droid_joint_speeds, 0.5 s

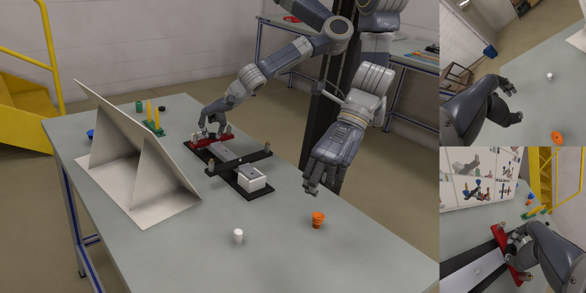R joints 82 -60 -63 89 -95 -47 71, 383 -81 79, 0 0 -100, 57 -82 0, 20, tips 14 28 124, 24 61 125, 6 64 125, -10 43 56, -22 42 51. L joints 70 12 -36 109 18 -83 -15, 421 399 195, 0 0 -100, -97 -24 0, 44, tips 15 -17 124, 23 -76 126, 6 -76 125, -10 -40 66, -21 -39 59. Torso joints 770. Base. Camera 962 792 635, -50 -71 -50, -83 55 5

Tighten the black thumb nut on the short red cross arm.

[0.62, 0.19, -0.67, -0.65, 0.14, -1.30, 1.41, 0.94, 0.000, 0.000, 0.000, 0.000, 0.000, 0.000, 0.000, 0.000, 0.000, 0.000, 0.000, 0.000, 0.000, 0.000, 0.000, 0.00, 0.00, 0.00, 0.00, 0.00, 0.00, 0.00, 0.54, 0.000, 0.000, 0.000, 0.000, 0.000, 0.000, 0.000, 0.000, 0.000, 0.000, 0.000, 0.000, 0.000, 0.000, 0.000, -0.001, 0.000, 0.000, 0.000]
